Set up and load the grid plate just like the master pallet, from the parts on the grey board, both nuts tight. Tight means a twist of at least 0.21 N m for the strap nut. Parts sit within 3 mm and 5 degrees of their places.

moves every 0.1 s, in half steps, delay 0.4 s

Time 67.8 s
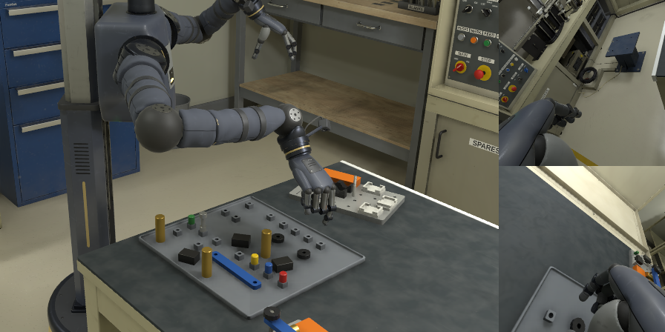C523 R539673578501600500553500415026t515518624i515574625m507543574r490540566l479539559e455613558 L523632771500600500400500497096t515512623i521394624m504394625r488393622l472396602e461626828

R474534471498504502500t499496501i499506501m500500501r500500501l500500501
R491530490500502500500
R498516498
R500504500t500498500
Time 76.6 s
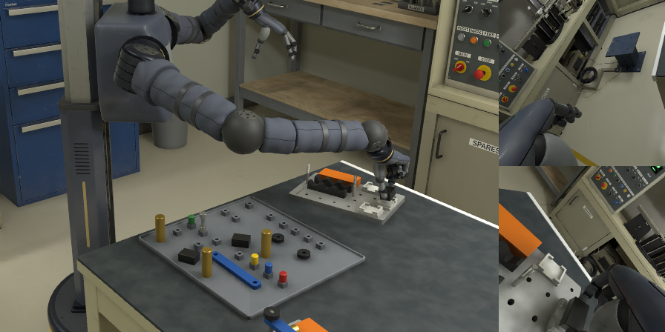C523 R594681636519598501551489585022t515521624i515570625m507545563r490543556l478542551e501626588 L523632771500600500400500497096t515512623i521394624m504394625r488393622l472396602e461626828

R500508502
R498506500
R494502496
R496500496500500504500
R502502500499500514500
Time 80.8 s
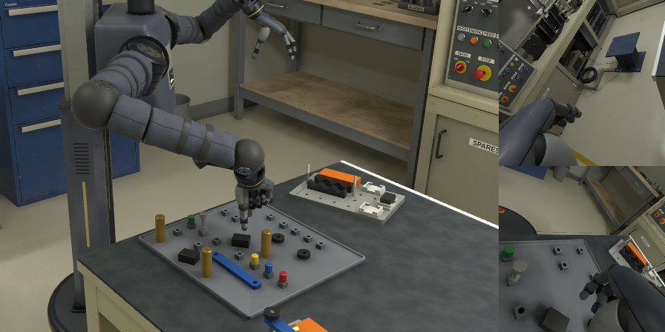C523 R502680586500600500518500598030t515516624i515577625m507544574r490540566l479540559e429602557 L523632771500600500400500497096t515512623i521394624m504394625r488393622l472396602e461626828

hold
R500508500t500502500i500499500
R500520500t501508499i501493499m500500499r500500499
R500526500t500503500i500497500m500500501
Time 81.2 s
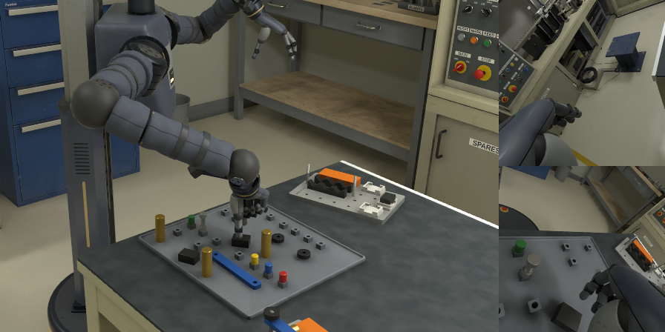C523 R501683586500600500518500598030t515516624i515577625m507544574r490540566l479540559e430602557 L523632771500600500400500497096t515512623i521394624m504394625r488393622l472396602e461626828

R500528500t500505500i500495500m499500500
R500524500t501512498i501488498m500500498r500501498l500500498
R498516500t500502500i500497500m500499500r500501500l500499500
Rt500496501i500504501m500500501r500500501
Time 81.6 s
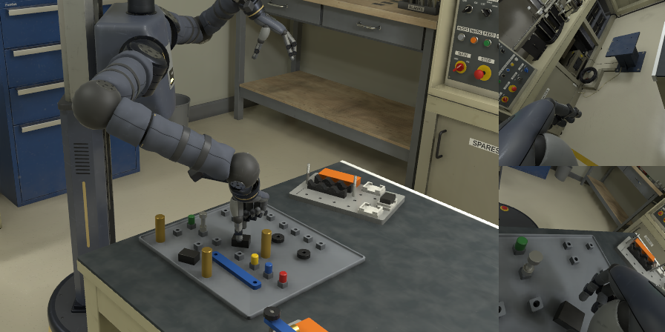C523 R501686586500600500518500598024t515520624i516573625m507544573r490540566l479540559e430603557 L523632771500600500400500497096t515512623i521394624m504394625r488393622l472396602e461626828

R500502500t499493501i499507501
Rt500496500l500500501
Rt500499500i499501500
Rt500506500i500495500
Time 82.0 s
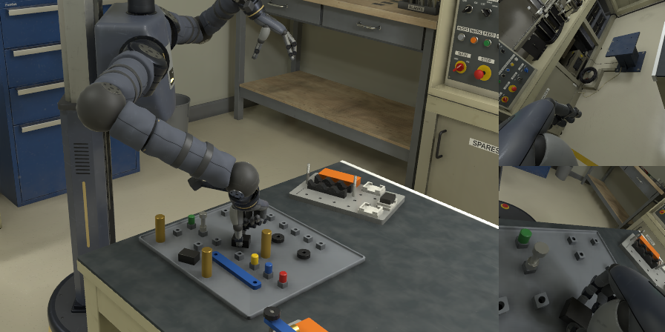C523 R501690586500600500518500598016t515525624i516568625m506543573r490541565l479539559e432604557 L523632771500600500400500497096t515512623i521394624m504394625r488393622l472396602e461626828

hold
Rt500505500i500494500
Rt500504500i500495500
Rt500504500i500495500
Rt500500499i500499500
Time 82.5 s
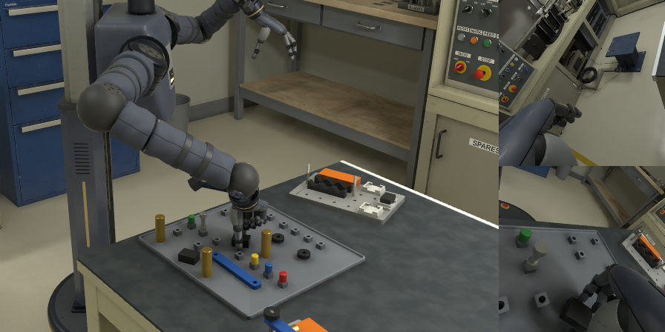C523 R501690586500600500518500598022t515521624i515572626m506544574r490540566l478539560e433604557 L523632771500600500400500497096t515512623i521394624m504394625r488393622l472396602e461626828

Rt501508498i501491498m500500499r500500499l500500499
Rt501517495i502483494m500500497r500500497l501500497
R500498500t502523493i503477492
R502484502m500500497r500500497l501501497
R508470506m500500497r500500497l501501497
R525462521500502498500m500500497r500500497
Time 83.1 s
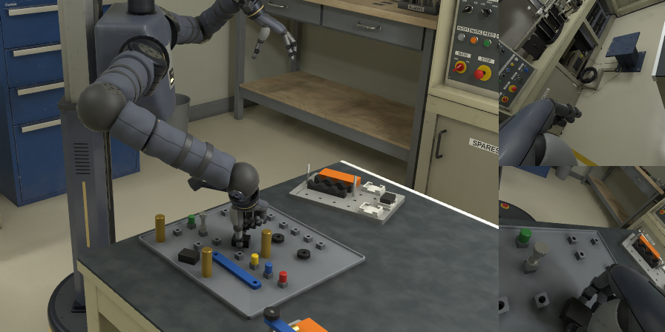C523 R501690586500600500518500598013t515527624i515567626m506544574r490540566l478539559e433604557 L523632771500600500400500497096t515512623i521394624m504394625r488393622l472396602e461626828

R546458539m500500497r500500497l500500498
R569462556502504498500
R584470565502506498500m500500497r500501497l500500498
R590474571502508498500
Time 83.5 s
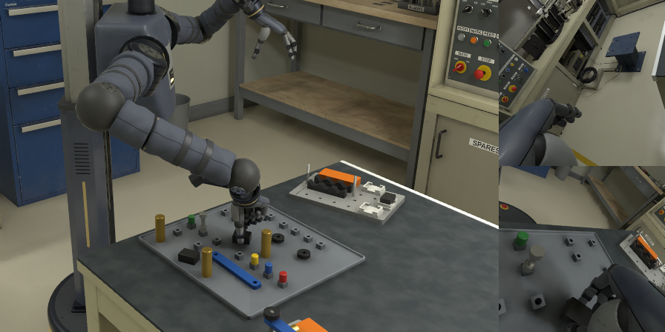C523 R502687586500600500518500598012t515528624i515565625m506544570r490540562l479540555e432603557 L523632771500600500400500497096t515512623i521394624m504394625r488393622l472396602e461626828

R590474573504510496500m500500497l500501498
R590474571504512494500m500501498r499501499
R590474571504512494500
R590474571504514492500e577518520
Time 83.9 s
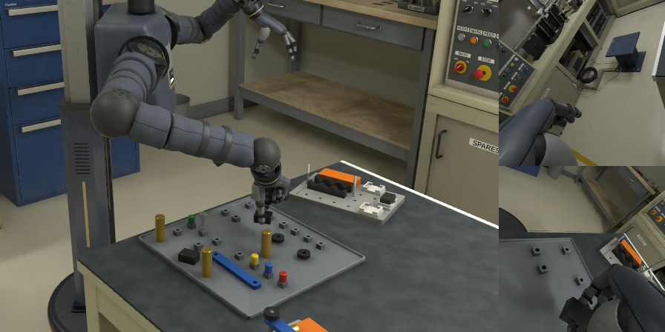C523 R516679598501600501521499598012t515528624i515565625m506544566r490540559l479540553e441608556 L523632771500600500400500497096t515512623i521394624m504394625r488393622l472396602e461626828

R590474571506516492500m500500499r500501499l500501499e575512524
R590472571506516492500e578510530
R588474571504516492500
R588476571504514492500
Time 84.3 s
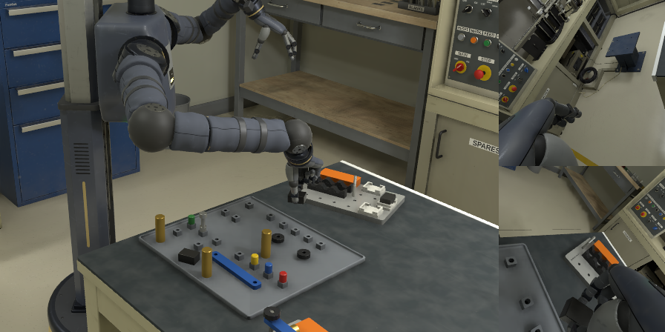C523 R537674614504600503529496596012t515528624i515565625m506545563r490541557l478541551e459615559 L523632771500600500400500497096t515512623i521394624m504394625r488393622l472396602e461626828

R590478573504514492500
R592486573504512494500
R590498571504510494500
R584520565502508494500e570514566
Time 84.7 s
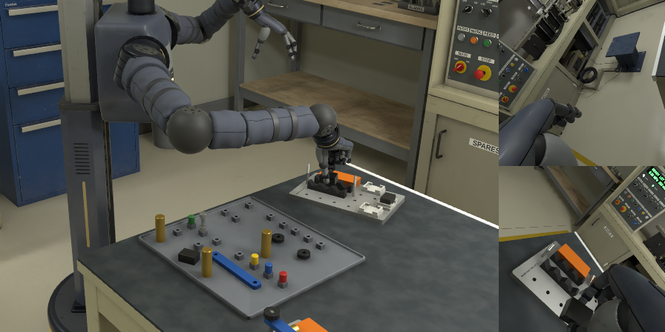C523 R559667632511599506541490591012t515528624i515565625m506545563r490542556l478542550e481618569 L523632771500600500400500497096t515512623i521394624m504394625r488393622l472396602e461626828

R573542556502506496500e558520565
R548556537500504496500e537524548
R525564519500502496500e518528529
R510552505
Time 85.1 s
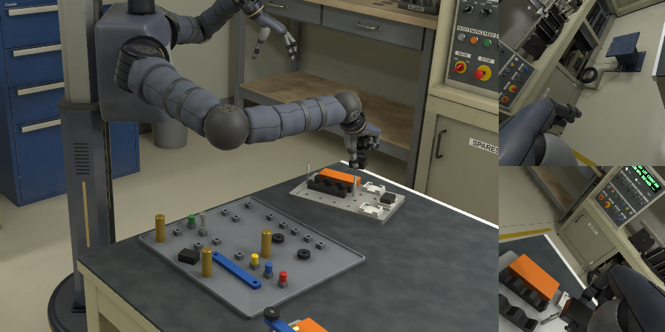C523 R577665647514599508548486587012t515528624i515565625m506545563r490542556l478542550e494620579 L523632771500600500400500497096t515512623i521394624m504394625r488393622l472396602e461626828

R502534500500502498500
R500516498
hold
hold
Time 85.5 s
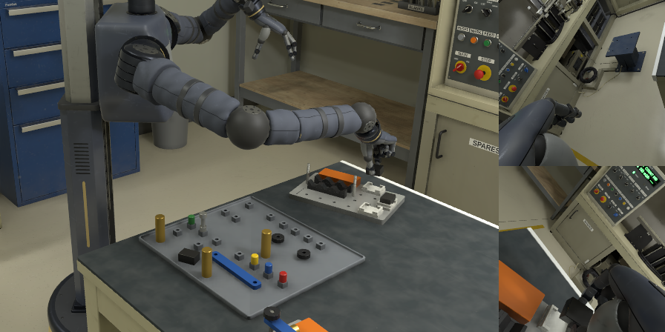C523 R589677657516598508550485585012t515528624i515565625m506545563r490542556l478542550e503625591 L523632771500600500400500497096t515512623i521394624m504394625r488393622l472396602e461626828

R498500498
hold
hold
R500502500
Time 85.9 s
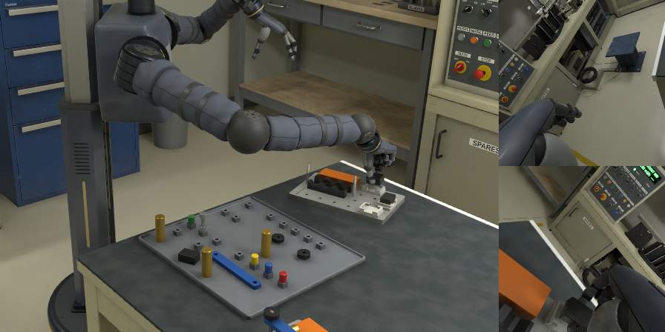C523 R589681657517598508551484585012t515528624i515565625m506545563r490542556l478542550e503628592 L523632771500600500400500497096t515512623i521394624m504394625r488393622l472396602e461626828

R500506500
R498508500498500502500
R498508500
R500508500
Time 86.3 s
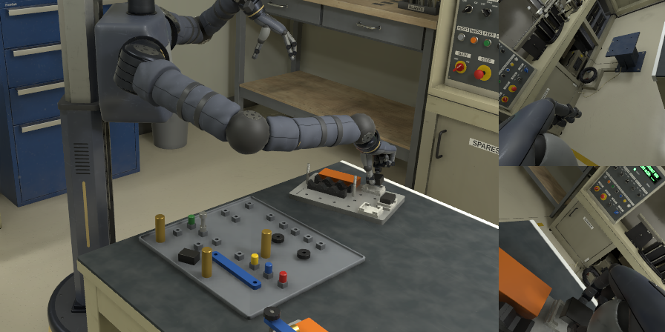C523 R589682657517598508551484585012t515528624i515565625m506545563r490542556l478542550e503628591 L523632771500600500400500497096t515512623i521394624m504394625r488393622l472396602e461626828

R496504498
R492500498
R496500500496500508500
R504502502493500518500
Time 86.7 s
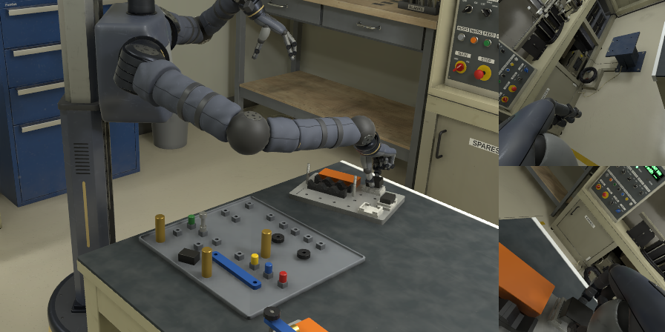C523 R589684656516598507551486585012t515528624i515565625m506545563r490542556l478542550e503628592 L523632771500600500400500497096t515512623i521394624m504394625r488393622l472396602e461626828

R506504504491500523500
R506504504489500521500
R504502502493500514500
R502504500
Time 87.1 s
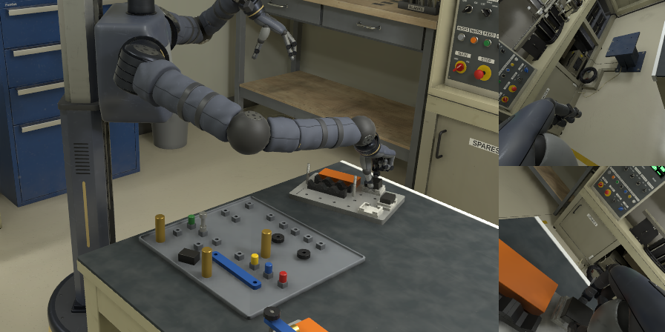C523 R588685656512599505551489585012t515528624i515565625m506545563r490542556l478542550e504628592 L523632771500600500400500497096t515512623i521394624m504394625r488393622l472396602e461626828

R502502500
hold
hold
R500498500t501518495i503482494r500501500
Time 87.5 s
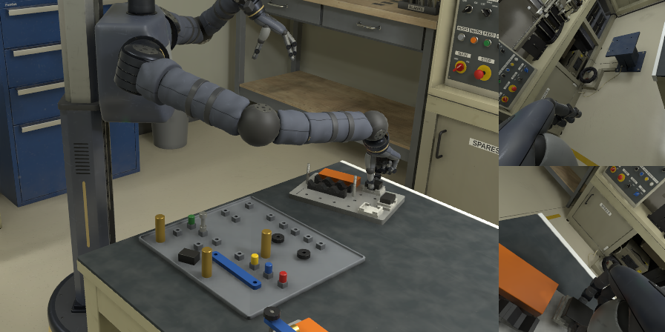C523 R589686657499600499552501585012t515528624i515565625m506545563r490542556l478542550e509627600 L523632771500600500400500497096t515512623i521394624m504394625r488393622l472396602e461626828

Rt500507498i501493498
R500496500t500499500i500501500r500499500
R500494500t500498500i500502500r500499500
R500482500t500497500i500503500
R498468498t500496500i500503500
R490444493t500495500i500505500m500499505r500498502l500500503e497466480
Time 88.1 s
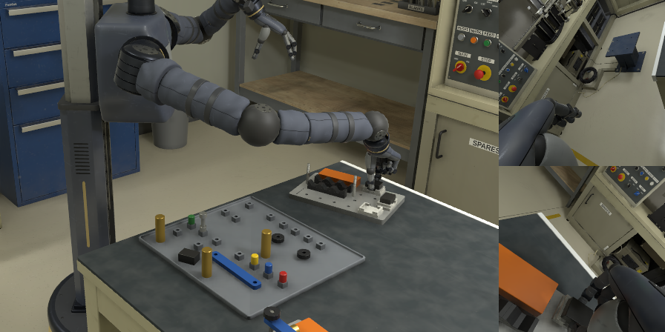C523 R589686657499600499552501585012t515528624i515565625m506545563r490543556l478542550e509627601 L523632771500600500400500497096t515512623i521394624m504394625r488393622l472396602e461626828

R477426483500498500500i500504500m500499506r500499506l500499503
R452426465m500500506r500499505l501498506
R427440444m500500506l500499503
R412460431500498500500m500500505r500500502l501498503
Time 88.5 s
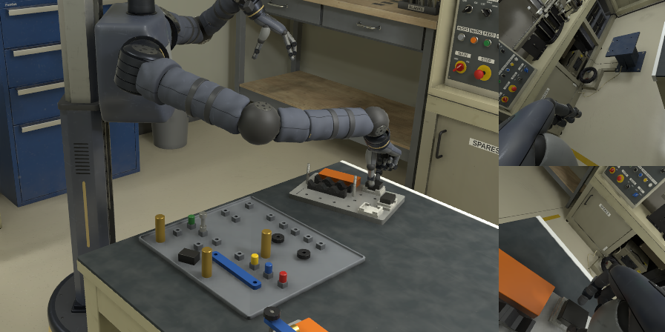C523 R589682657499600499552501585018t514524624i515569625m506545563r490542556l478542550e509625600 L523632771500600500400500497096t515512623i521394624m504394625r488393622l472396602e461626828

R402482426m500500502r500500502l501499503
R400500426502496502500m500500502r500500502e405488421
R400508426t501500500r500500502
R400510426500496502500r500500502l500500501
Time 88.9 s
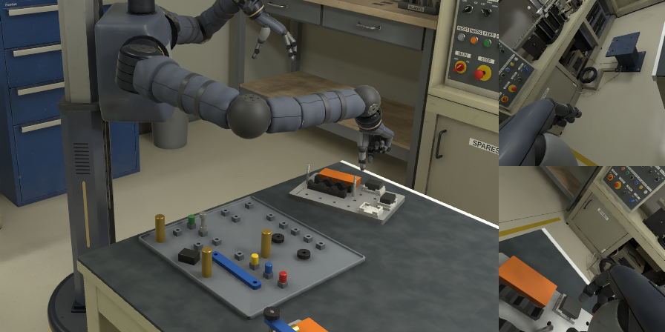C523 R579667649500600499551501586023t514520624i515573625m506544570r490540562l478540556e501617586 L523632771500600500400500497096t515512623i521394624m504394625r488393622l472396602e461626828

R400514426500496502500r500500502
R399514424500496502500
R399512424500494502500
R402512426500494502500
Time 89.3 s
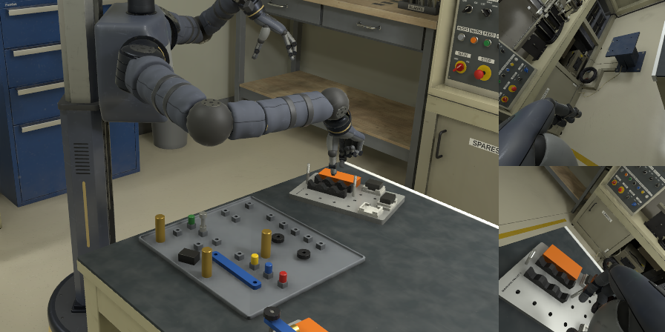C523 R558665632500600499550500587023t515520624i515573625m507543574r490540564l479539559e481615568 L523632771500600500400500497096t515512623i521394624m504394625r488393622l472396602e461626828

R402514426500494502500
R399514424
R399512424502496502500
R399512424502496500500e395472512
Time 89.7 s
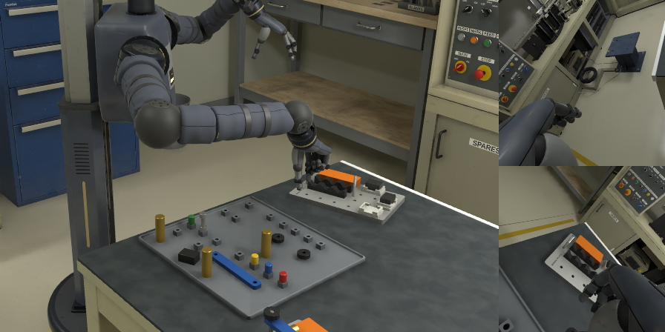C523 R535668615500600499547500588023t515520624i515573625m507543574r490540566l479539559e456612558 L523632771500600500400500497096t515512623i521394624m504394625r488393622l472396602e461626828

R401512424500496500500e405478519
R402512426e411480523 Le500500500
R402512426500498502500
R404512427500498502500
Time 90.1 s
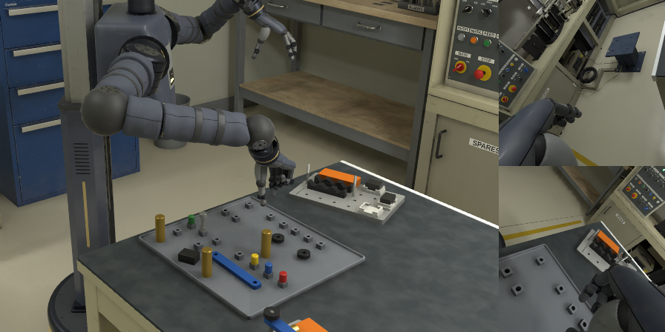C523 R514670598500600500544500590023t515520624i515573625m507543574r490540566l479539559e432604557 L523632771500600500400500497096t515512623i521394624m504394625r488393622l472396602e461626828

R408518431
R425524442500498502500
R443532457
R468534474
